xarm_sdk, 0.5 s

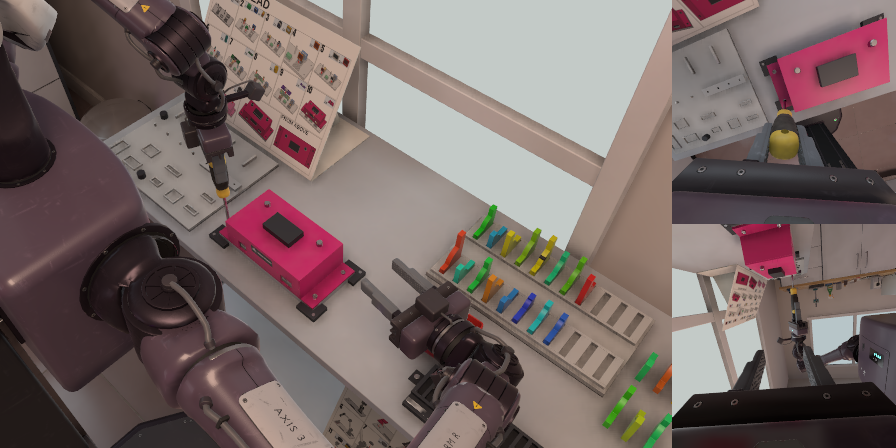R 374 -269 237, 14 99 -6, -99 14 4, 50. L 376 121 189, -1 0 -100, -41 -91 0, 31. Base. Camera -76 -599 1038, 46 44 -77, 69 -73 0
right.set_servo_cartesian([373.8, -269.1, 236.7, 141.8, 85.9, -136.1])
right.set_gripper_position(388)
left.set_servo_cartesian([375.9, 120.9, 188.6, 180.0, 0.3, -24.1])
left.set_gripper_position(239)
base.move(0.0, 0.0, 0.0)

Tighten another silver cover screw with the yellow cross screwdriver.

right.set_servo_cartesian([374.0, -269.1, 236.8, 141.8, 85.9, -136.2])
left.set_servo_cartesian([378.3, 119.3, 188.1, 179.8, -0.1, -86.2])
left.set_gripper_position(1)
